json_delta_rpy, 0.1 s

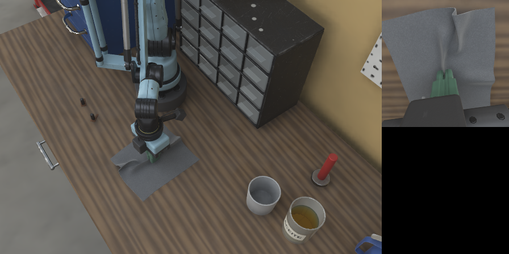R 240 29 17, 0 0 -100, -62 -79 0, 2. Camera 752 214 934, -56 -9 -82, -16 99 0

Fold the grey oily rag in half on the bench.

{"arm": {"position": {"x": 0.7, "y": 1.0, "z": 14.8}, "grip": 0.00}}
